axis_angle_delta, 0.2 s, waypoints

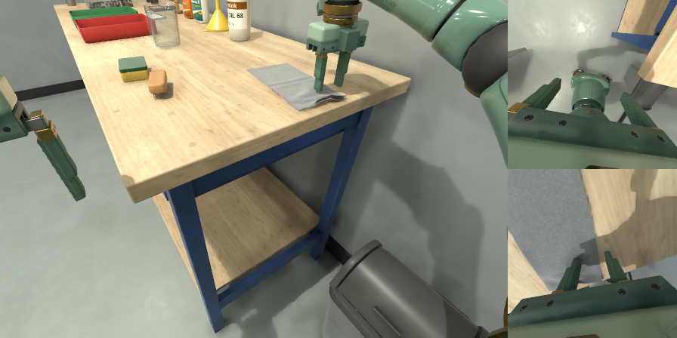R 616 -494 920, -1 -4 -100, -17 -98 4, 44. L 526 68 944, -13 0 -99, 0 -100 0, 110. Camera 259 -48 1135, 63 -42 -65, -56 -83 0

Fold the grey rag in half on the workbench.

right position: -0.1 -0.1 -1.0; rotation: 0.96 0.14 0.23 0.2
left position: 0.0 0.0 0.0
